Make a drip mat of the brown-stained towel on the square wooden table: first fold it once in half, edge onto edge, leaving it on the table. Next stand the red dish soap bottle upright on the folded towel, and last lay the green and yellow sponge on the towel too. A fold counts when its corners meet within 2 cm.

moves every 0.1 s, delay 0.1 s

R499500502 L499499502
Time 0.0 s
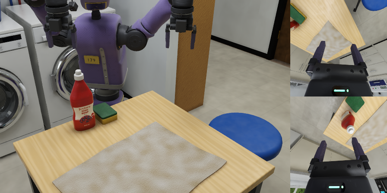C530 R436584476500600500599500487068e405552521 L529586480500600500599500488068e531556534

L499500502
Re501499497 Le500498497
R499501501e500496497 L499500501e501495497
Re498493497 Le502493498
Re498491498 Le503491498
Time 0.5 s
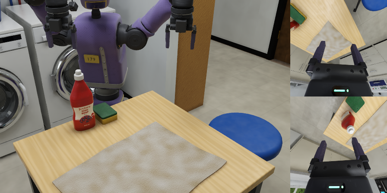C530 R436585475500600500599500487068e404550521 L529586480500600500599500487068e532554535

Re498489498 Le504489499
Re497488497 Le505488499
Re497487497 Le505487498
Re498486497 Le504486498
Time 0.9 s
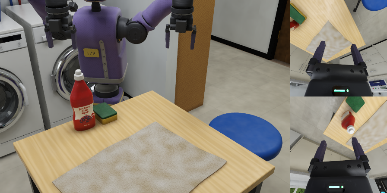C530 R436585476500600500599500487068e402544521 L529586480500600500599500487068e535548536

Re499486497 Le504485498
Re499486497 Le504486498
Re499486496 Le504486497
Re499487496 Le503486497
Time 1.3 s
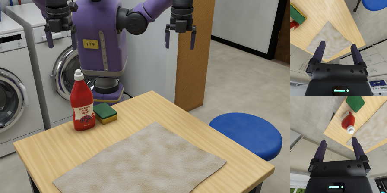C530 R436585476500600500599500487068e401536520 L529587480500600500599500487068e537542536

R499499502e500488496 Le503487497
Re501490496 Le502489496
Re501492497 L499498502e501491496
R499498502e501495497 Le501493497
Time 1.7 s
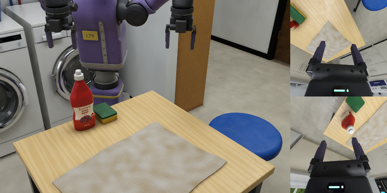C530 R436585476500600500599500487068e401531520 L529587480500600500599500487068e538537536

R499498502e501497497
Re502499497
hold
hold
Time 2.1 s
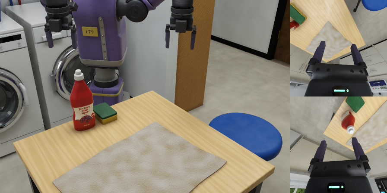C530 R436585476500600500599500487068e401530520 L529587480500600500599500487068e539535536

hold
L501499503500499500500
L505501506500496500500
L510504509500493501500
L515508513500491501500
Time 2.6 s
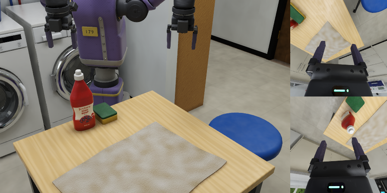C530 R436584476500600500599500487068e401530520 L532588482499600500600501493068e540537538

L517512516500488502500e513516512
L515517518501486503500e516523512
L512523518502486504500e516526511
L505529517503487505500e515530508
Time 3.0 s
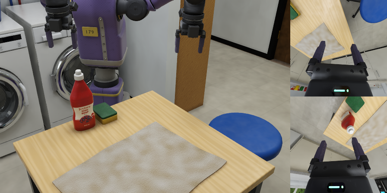C530 R436584476500600500599500487068e401530520 L539596489494600501599506513068e547546545

L497532514504489505500e513534503
L489533510504492504500e511537498
L480532505504495503500e508538491
L473528500503498502500e505537485
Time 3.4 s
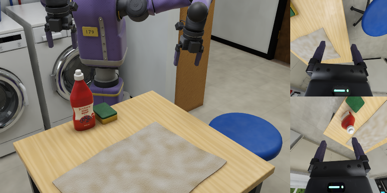C530 R436584476500600500599500487068e400530520 L534611492486599505596512526068e552560545

L468523495502501501500e502533479
L466517492501503499500
L467512491499505497500
L470507490497506495500e493518473
